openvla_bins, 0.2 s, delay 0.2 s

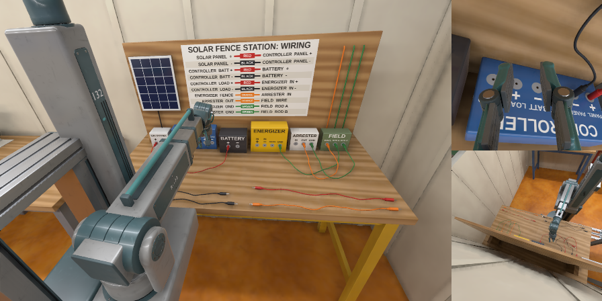R -110 -36 1122, -5 59 81, -95 21 -22, 28. Base. Camera 673, -5 -84 -54

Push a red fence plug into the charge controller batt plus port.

90 133 127 125 105 113 73 128 128 128
